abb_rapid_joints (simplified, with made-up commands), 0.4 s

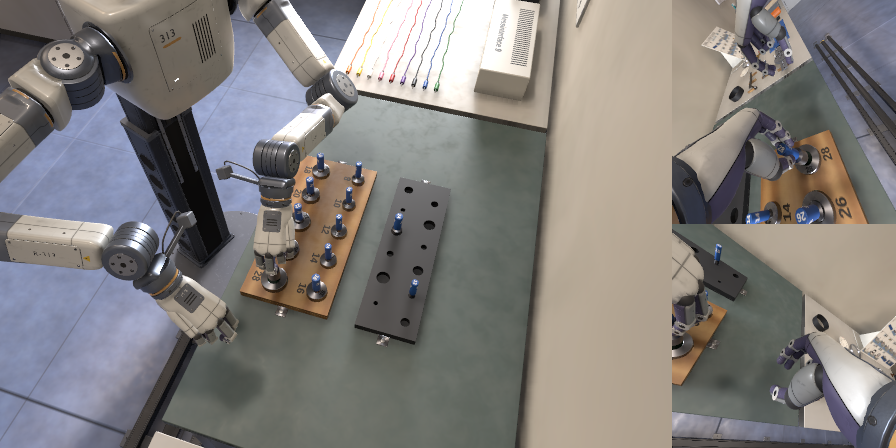R joints 71 81 -80 115 63 -51 36, 512 -369 143, 0 0 -100, 99 12 0, 33, tips 15 23 124, 24 71 125, 6 71 125, -10 40 66, -21 39 60. L joints 52 -1 -65 90 38 -73 17, 483 -190 105, 2 -2 -100, -53 85 -3, 10, tips 15 -33 124, 24 -57 125, 5 -57 125, -10 -43 56, -22 -42 51. Torso joints 780. Camera 921 -539 1009, -35 46 -82, 80 61 0
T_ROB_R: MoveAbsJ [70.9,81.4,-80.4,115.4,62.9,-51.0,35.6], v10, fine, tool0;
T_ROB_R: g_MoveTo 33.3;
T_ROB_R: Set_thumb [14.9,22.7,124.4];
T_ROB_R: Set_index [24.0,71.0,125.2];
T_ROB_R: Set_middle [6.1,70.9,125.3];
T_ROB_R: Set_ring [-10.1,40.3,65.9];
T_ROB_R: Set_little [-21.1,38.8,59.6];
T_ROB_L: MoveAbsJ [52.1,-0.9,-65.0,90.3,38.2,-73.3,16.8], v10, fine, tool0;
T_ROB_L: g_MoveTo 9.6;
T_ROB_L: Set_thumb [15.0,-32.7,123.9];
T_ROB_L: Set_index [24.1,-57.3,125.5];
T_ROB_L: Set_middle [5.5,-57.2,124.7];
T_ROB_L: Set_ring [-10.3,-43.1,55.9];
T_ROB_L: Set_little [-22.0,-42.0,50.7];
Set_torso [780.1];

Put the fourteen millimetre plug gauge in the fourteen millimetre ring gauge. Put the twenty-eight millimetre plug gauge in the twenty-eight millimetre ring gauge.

T_ROB_R: MoveAbsJ [70.9,81.5,-80.4,115.4,63.0,-51.0,35.4], v10, fine, tool0;
T_ROB_R: Set_thumb [15.0,22.4,124.5];
T_ROB_R: Set_index [23.9,71.0,124.9];
T_ROB_R: Set_middle [6.0,71.8,125.1];
T_ROB_R: Set_ring [-10.2,40.2,65.9];
T_ROB_R: Set_little [-21.6,38.9,59.9];
T_ROB_L: MoveAbsJ [51.8,-0.7,-65.1,90.4,37.9,-72.9,16.8], v10, fine, tool0;
T_ROB_L: g_MoveTo 0.0;
T_ROB_L: Set_thumb [15.8,-44.9,119.9];
T_ROB_L: Set_index [22.8,-52.2,123.6];
T_ROB_L: Set_middle [5.7,-49.8,121.3];
T_ROB_L: Set_ring [-10.4,-43.4,55.8];
T_ROB_L: Set_little [-21.3,-41.2,51.5];
